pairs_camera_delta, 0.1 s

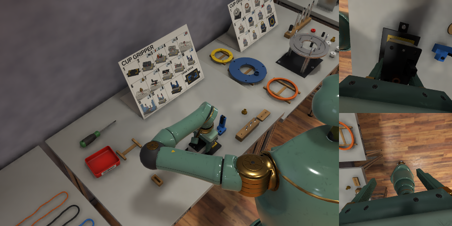R 759 -57 1293, 0 65 76, 82 43 -37, 110. L 140 137 1376, 0 65 76, -71 -54 45, 54. Base. Camera 1184, 0 -65 -76

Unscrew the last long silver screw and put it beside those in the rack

R: position x=+0 y=+0 z=+0 | L: position x=+0 y=+0 z=+0 rotation rx=+0.5 ry=+0.0 rz=+0.0 grip=+14 | base forward=+0 left=+0 turn_left=+0.0
